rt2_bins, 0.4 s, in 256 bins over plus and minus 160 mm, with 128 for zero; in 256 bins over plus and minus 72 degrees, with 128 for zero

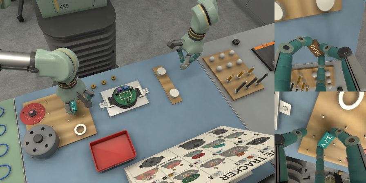R 464 -116 41, 0 0 -100, -10 -100 0, 52, tips 0 -39 146, 28 16 153, -27 14 152. L 454 356 80, 0 0 -100, -94 -35 0, 26, tips 0 6 146, 26 -12 148, -26 -12 148. Base. Camera 845 -93 721, -44 27 -86, 40 91 8

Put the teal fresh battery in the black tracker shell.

0 130 171 150 128 128 184 189 128 128 128 128 128 128 128 128 128 128 128 128 128 128 128 235 128 128 128 128 128 128 128 128 128 128 128 128
